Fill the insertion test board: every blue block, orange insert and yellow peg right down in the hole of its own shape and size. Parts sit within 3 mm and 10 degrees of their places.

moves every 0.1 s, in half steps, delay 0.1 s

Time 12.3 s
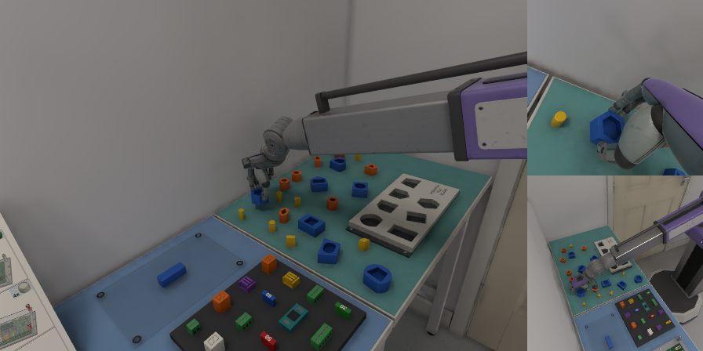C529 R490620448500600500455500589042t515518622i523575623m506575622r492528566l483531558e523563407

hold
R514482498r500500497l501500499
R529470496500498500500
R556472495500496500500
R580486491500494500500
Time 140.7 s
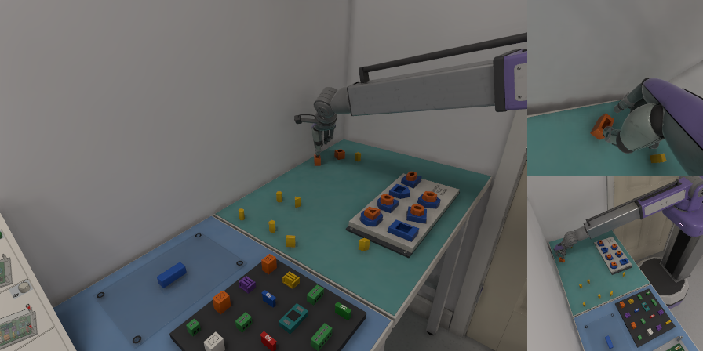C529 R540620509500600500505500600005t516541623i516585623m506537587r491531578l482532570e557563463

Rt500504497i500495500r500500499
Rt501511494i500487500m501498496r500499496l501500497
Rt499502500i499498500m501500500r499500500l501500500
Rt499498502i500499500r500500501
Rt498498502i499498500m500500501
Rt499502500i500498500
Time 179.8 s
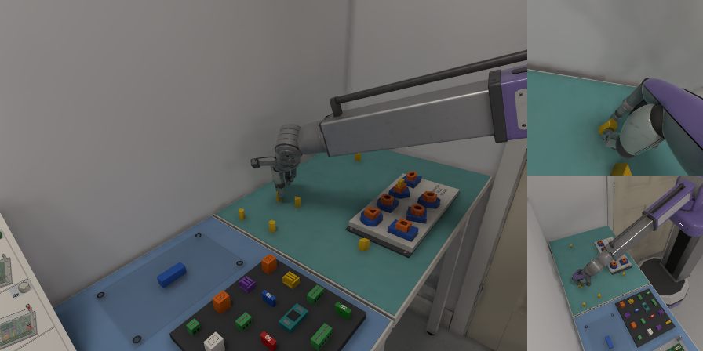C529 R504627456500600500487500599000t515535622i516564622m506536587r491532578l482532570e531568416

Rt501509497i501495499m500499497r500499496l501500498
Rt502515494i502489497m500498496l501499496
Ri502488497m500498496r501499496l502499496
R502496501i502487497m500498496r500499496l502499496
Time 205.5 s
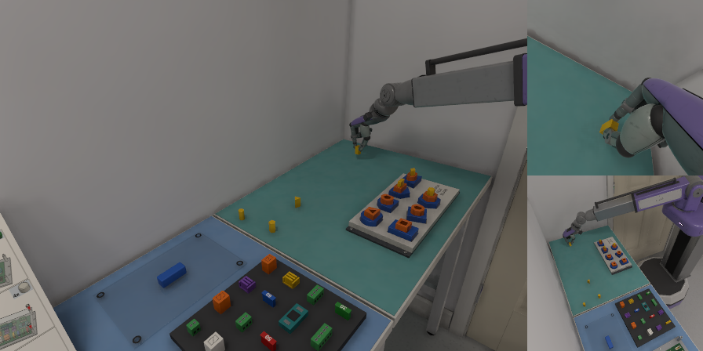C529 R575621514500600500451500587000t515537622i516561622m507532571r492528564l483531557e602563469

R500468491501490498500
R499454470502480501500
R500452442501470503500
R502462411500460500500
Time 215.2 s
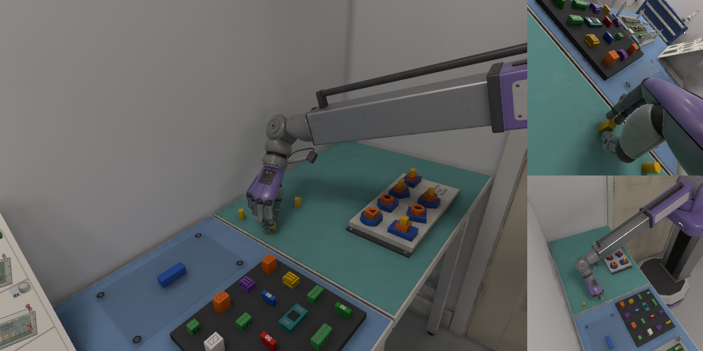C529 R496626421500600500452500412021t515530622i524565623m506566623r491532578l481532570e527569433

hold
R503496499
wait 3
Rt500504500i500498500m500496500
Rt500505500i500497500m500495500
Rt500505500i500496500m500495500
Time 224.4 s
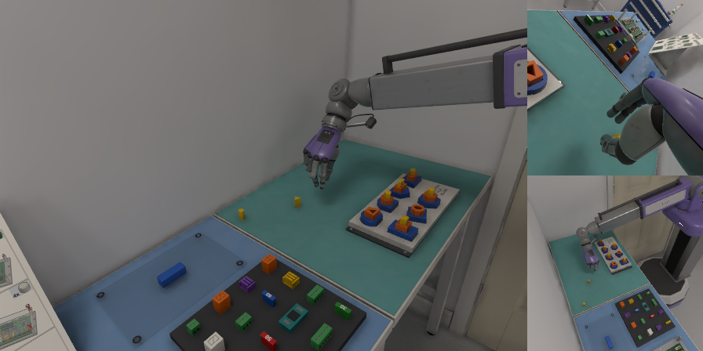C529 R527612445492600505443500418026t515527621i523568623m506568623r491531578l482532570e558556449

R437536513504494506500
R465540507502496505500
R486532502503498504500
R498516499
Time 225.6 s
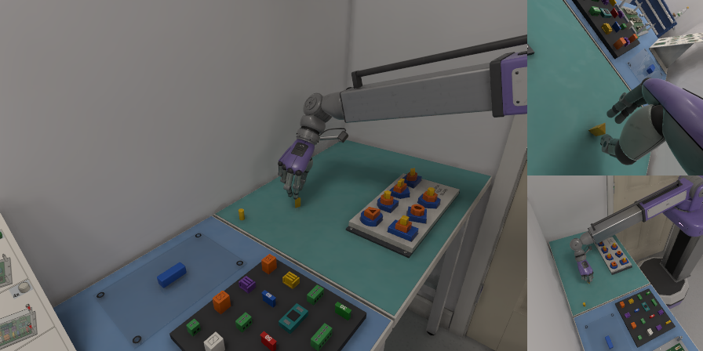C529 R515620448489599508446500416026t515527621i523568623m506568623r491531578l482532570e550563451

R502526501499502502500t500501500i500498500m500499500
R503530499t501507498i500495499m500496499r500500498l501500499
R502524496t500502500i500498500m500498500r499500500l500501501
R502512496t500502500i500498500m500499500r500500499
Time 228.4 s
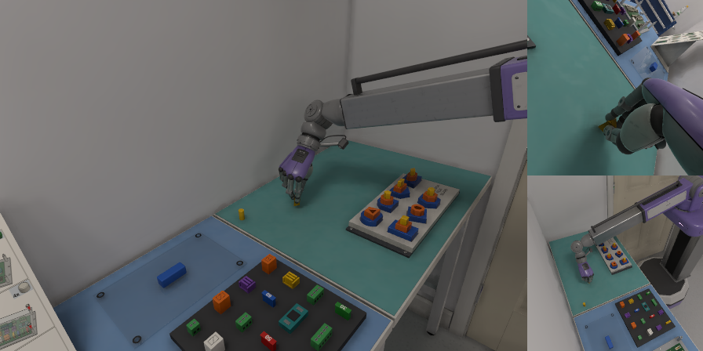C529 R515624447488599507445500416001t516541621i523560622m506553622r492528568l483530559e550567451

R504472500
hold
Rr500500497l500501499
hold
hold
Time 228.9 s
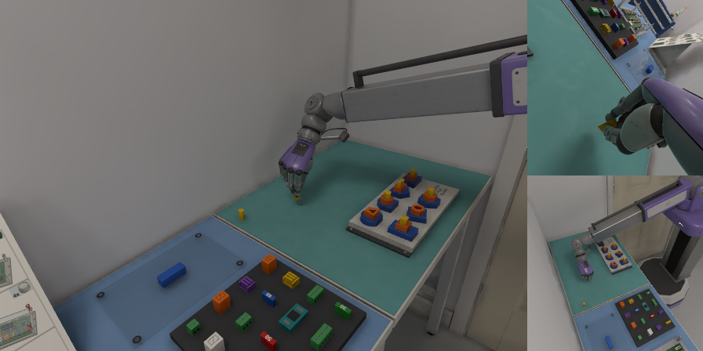C529 R515620447488599507445500416000t516541622i523560622m506552623r492528564l483531556e551563451

R505480498500498500500
R512462495500494500500
R531450482502490501500
R553454466502484501500
R576468451502480501500
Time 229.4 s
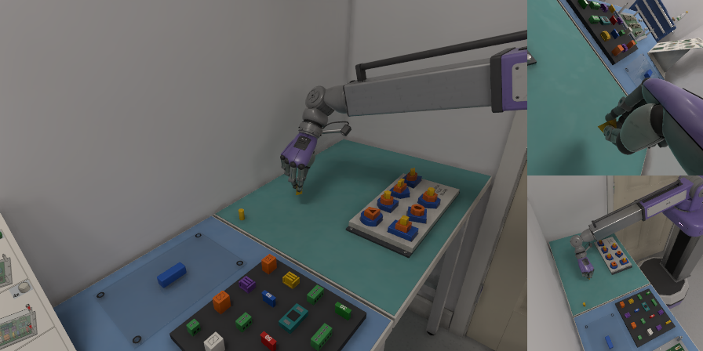C529 R519613445487599508449500414000t516541622i523560622m506552623r492528564l483531556e555556448

R589484444502476501500t499510496r499501499
R597498439501476503500t499512495i499494498m500496498
R599502440501476503500t499513494i499493498m500495497
R601502441502474501500t499513495
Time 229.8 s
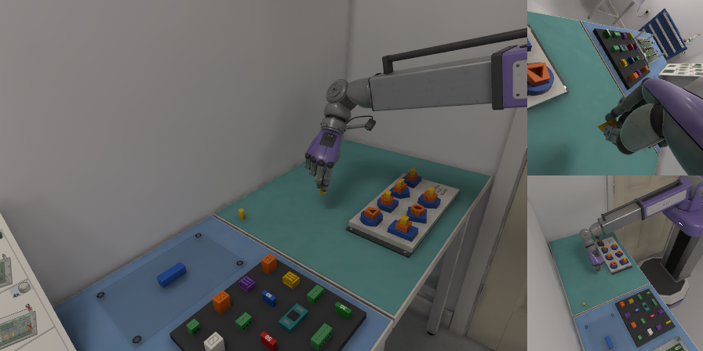C529 R536611434484599507464501407000t516541621i523560622m506553623r492529564l483531556e570554438

R600500443502476501500t499512495i499492498
R592498450502480501500
R579498459500484500500
R551506474500488500500
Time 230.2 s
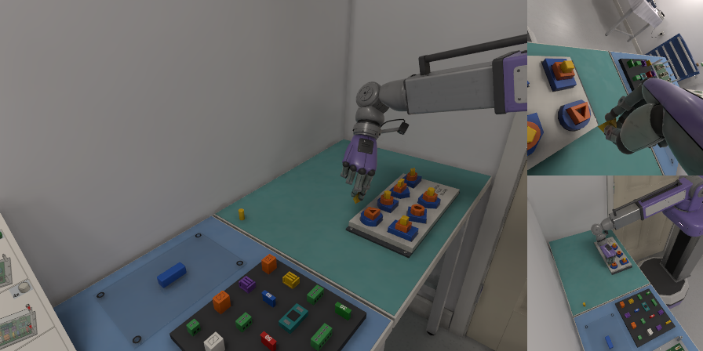C529 R554611423482598506478502402000t516542621i524560622m506553622r492529564l483531556e584553428

R529516487
R513514497
R504506500
hold
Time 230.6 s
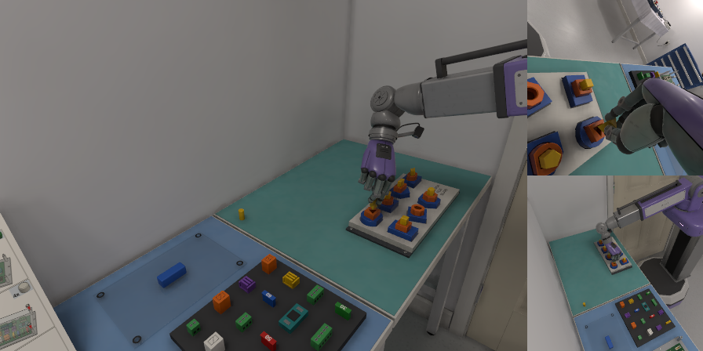C529 R559613420481598506482502402000t516542621i524560622m506553622r492529564l483531556e587555427

hold
hold
R499498502493494492500
R496498504487490485500
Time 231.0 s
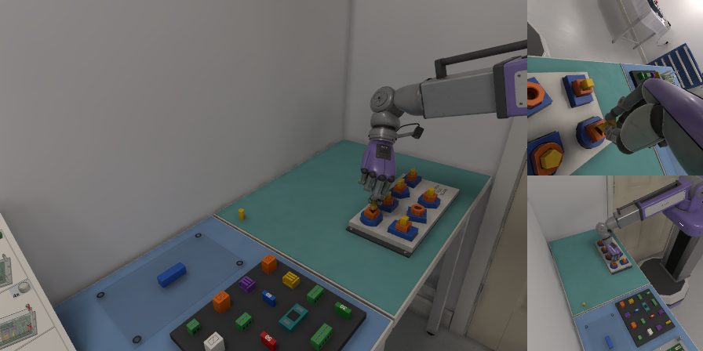C529 R559613420483599504483501401000t516542621i524560622m506553622r492529564l483531556e585555428

R492500507485488481500
R492502507486490484500
R496502504490494488500
R502500501496498496500
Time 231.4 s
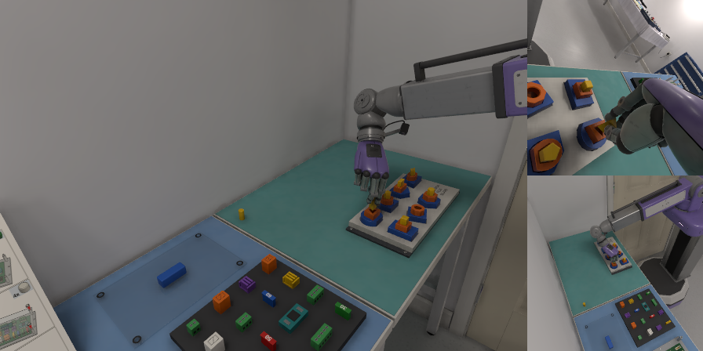C529 R558613421493600494489494401000t516542621i524560622m506553622r492529564l483531556e578557433

R503498499
Rm500496498
hold
hold
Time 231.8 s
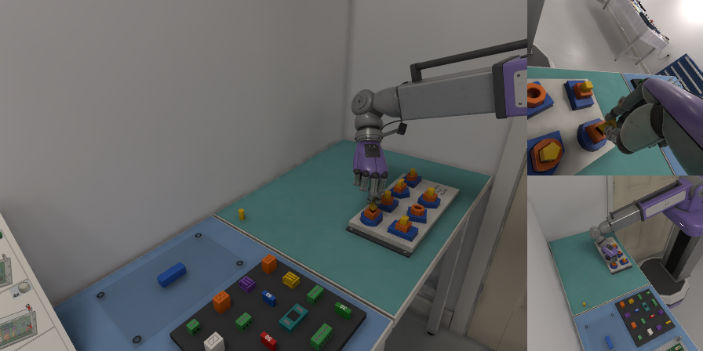C529 R558614421494600494489493401000t516542621i524560622m506553622r492529564l483531556e577558434

R503500499
R501504498502502501500
R501506498
R500508500
R502512501
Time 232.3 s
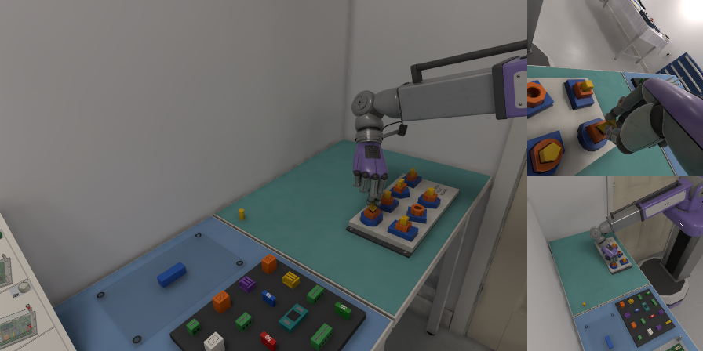C529 R558615421494600494489494401000t516542621i524560622m506553622r492529564l483531556e577559434

R502516501
R503514499
R500512500
hold
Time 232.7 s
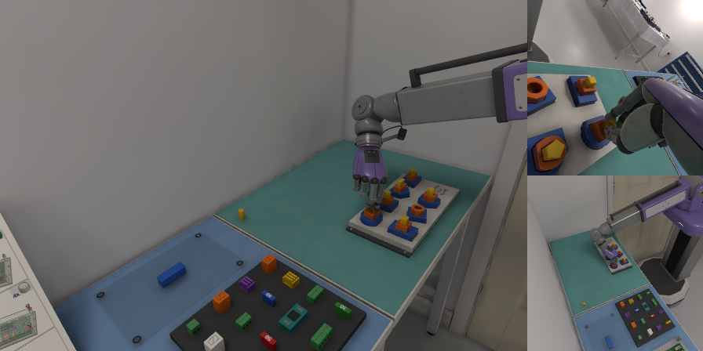C529 R558617421494600494488494401000t516542621i524560622m506553622r492529564l483531556e577561434

hold
R503498499
hold
hold
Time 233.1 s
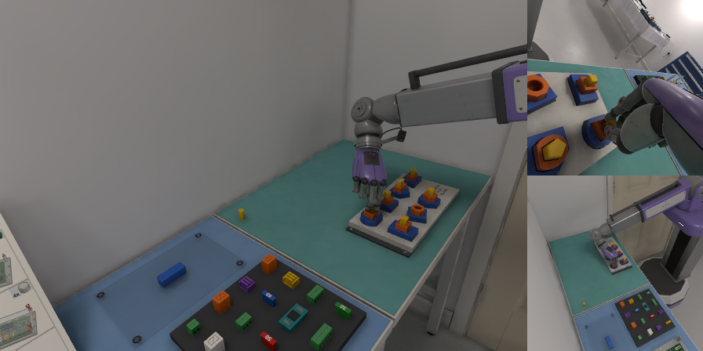C529 R558618421494600494488494401000t516542621i524560622m506553622r492529564l483531556e577562434

R502502501t499506498i499496499m500498499r500500499
Rt500499500i500499500m500499500r500500499
Ri500501500m500501500r499500500
Rr499500500
Rt500499500i500501500m500501500r500501500
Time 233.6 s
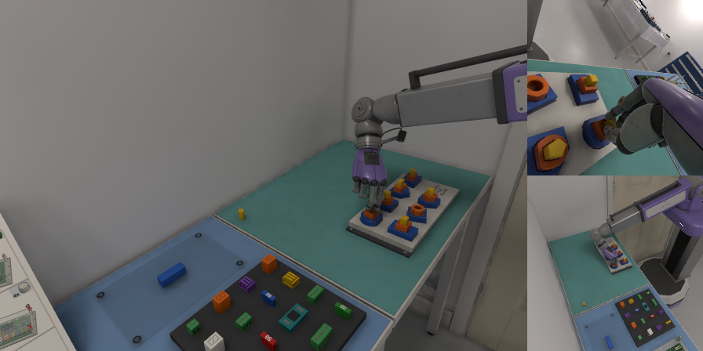C529 R558618421494600494488494401001t516541621i525561623m506554623r492529564l483531556e577562434

R500496500t500498500m500501500r500500499
R500482500t499493501i500505501m500506500r500500501l500500501
R495468502500504500500t499487501i500508500m500513500r500500506l500500502
R465466507501514498500t499487501i499511500m500515500r500501507l500500505
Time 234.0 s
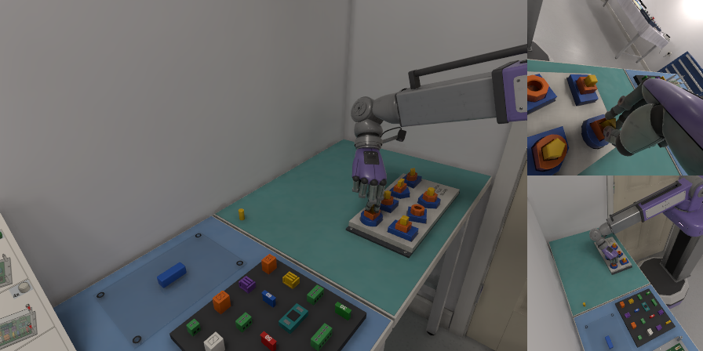C529 R558617421494600494488494401006t516538621i525563623m506556623r492529565l483531557e577561434

R431476513501528498500t500491500i499506499m500509500r500502509l500501508
R405486515501538498500i499501499r499502507l499501507
R396494515503546499500i500498499r499501505l499501507
R392498515503552499500i500498500r500501503l500501505
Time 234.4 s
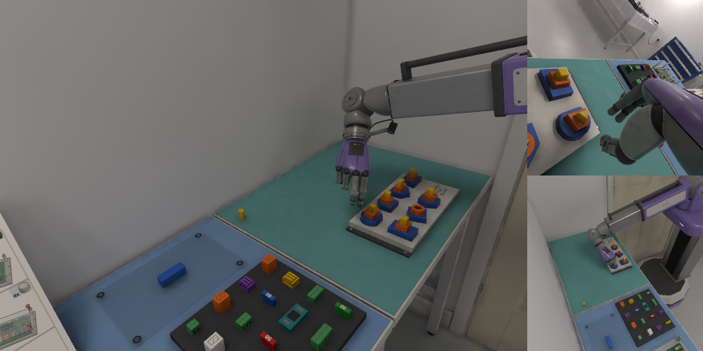C529 R544612424495600496469495405030t515526622i524572623m506570623r491531576l482532565e567557436

R391498517503556499500l500500504
R389498516500558500500i500499500l500500503
R389498516500560500500
R394498519503560499500
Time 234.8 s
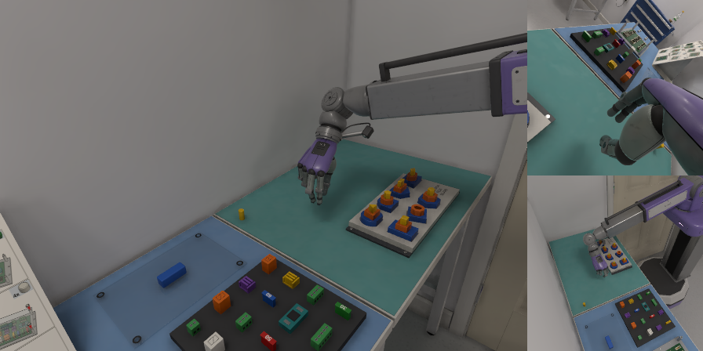C529 R522612428497600498436497423029t515526622i524570623m506570623r492531578l482532570e555557435

R395498522503562499500
R395500522502560501500
R394504519500558500500
R394502519500556500500
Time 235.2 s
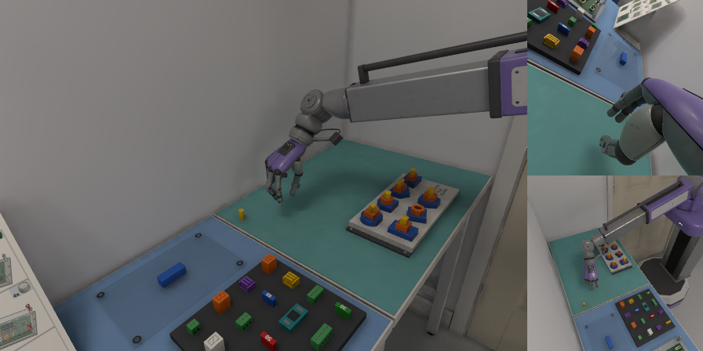C529 R501613432499600500410499456029t515526622i524570623m506570623r492531578l482532570e542557431

R396502515500552500500
R408512514502546501500
R428526511502536501500
R456532507502526501500
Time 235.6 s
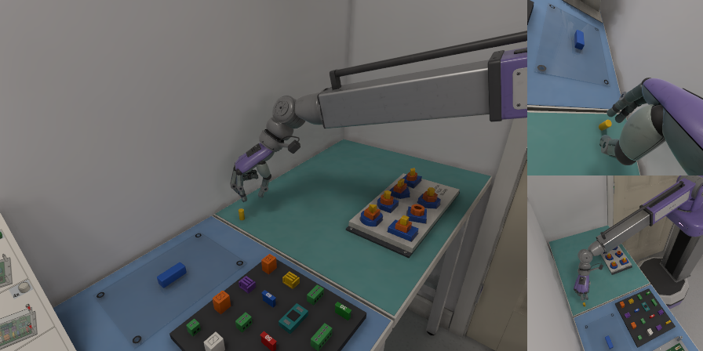C529 R481615435500600500401500488029t515526622i524570623m506570623r492531578l482532570e527559427

R482532504502516501500
R497520501502508501500
hold
hold
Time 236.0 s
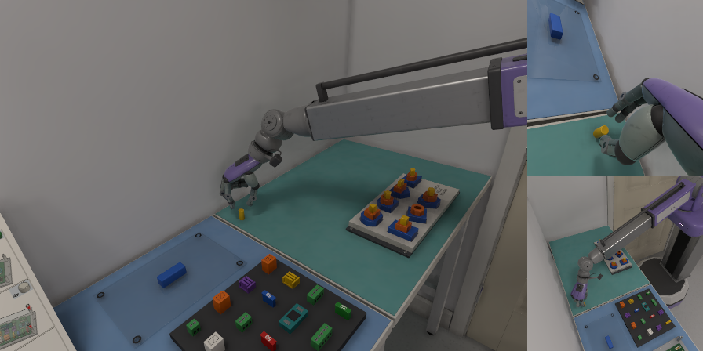C529 R477620436501600500400501498029t515526622i524570623m506570623r492531578l482532570e525563426

hold
R502514501499500502500t500503500i500497500m500497500
R503526504t500502500i500499500m500499500
R503530504t500507498i499497499m500496499r500499497l501500499
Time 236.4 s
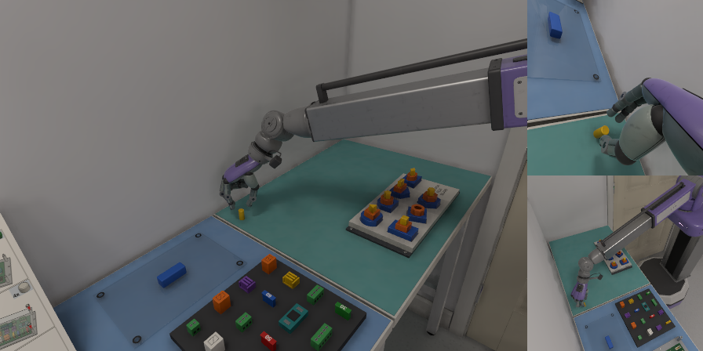C529 R477622436500600500400500498026t515527622i524568623m506568623r492531578l482532570e525566426

R502524501t500501500i500498500m500498500r499500500l500500501
Rt500502500r500500499l501500500
R503502499t501506499i500497500m500497499r500499497l501500498
Rt500500501i500500501m500499500r501500500l500501501
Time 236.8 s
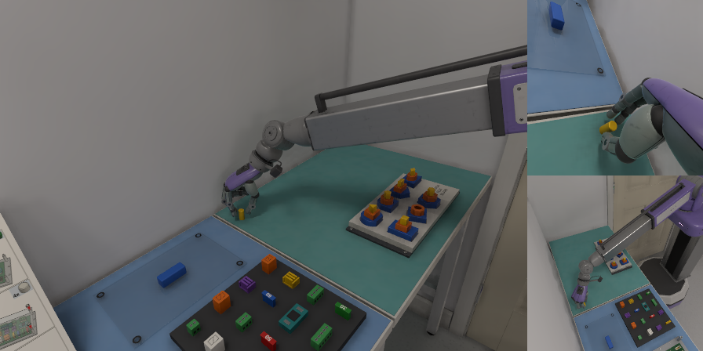C529 R477627436500600500400500498021t515530621i524566623m506566623r491531578l482532570e525569427

Rt500501500i500499500m500499500r499500500l500500501
Rt499496501i500501500m500501501r500500501
Rt499501500i500496499m500498500
Rt500504500i500495499m500496500
Rt500504500i500496500m500495500
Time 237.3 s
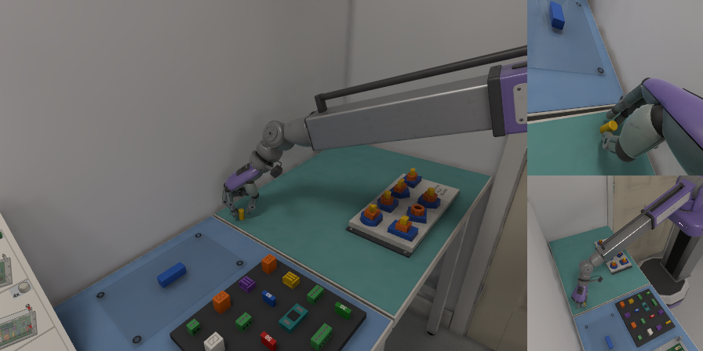C529 R477627436500600500400500498019t515531622i524564623m506565623r492531578l482532570e525569427

Rt500504500m500496500l500501501
Rt500503500i500499500m500496500
Rt500501500i500497499m500495500
Rt500498500i500496499m500501500
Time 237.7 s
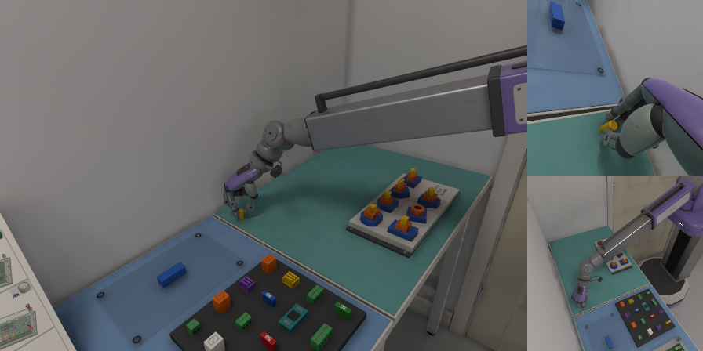C529 R477627436500600500400500498010t515535622i524560622m506560623r492531578l481532571e525569427

Ri500499500m500501500
Rt500505499i500504501m500497499l501500500
Rt501511497i499501500m500493498r500499497l501499497
Rr500499496l502499496
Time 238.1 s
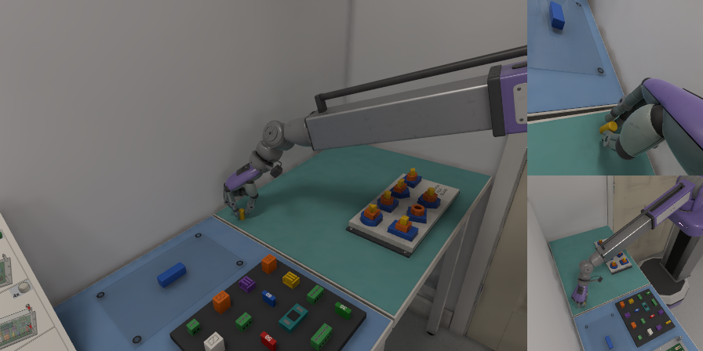C529 R477627436500600500400500498011t515534622i524560622m506559623r492531578l482532571e525569427

Rt500506498r500499496
R502488501t500507498i500498500r500499496l502499496
R501476503t500508497i500497499m499493497r500499496l501499496
R503466504t500509497r500499496l501499496
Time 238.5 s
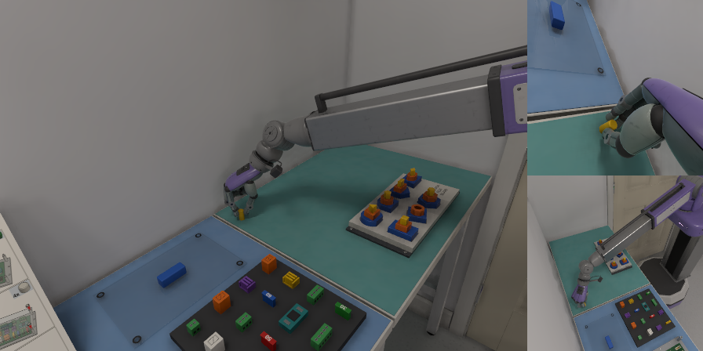C529 R477626436500600500400500498008t516536622i523561622m507558623r492530574l483531566e525569427

R502464501i499497499r500499496l501500496
R503476499r500499496l501500497
R503488499t500510496r500499496l501500497
Ri500496499m500493497r500499496l500500498
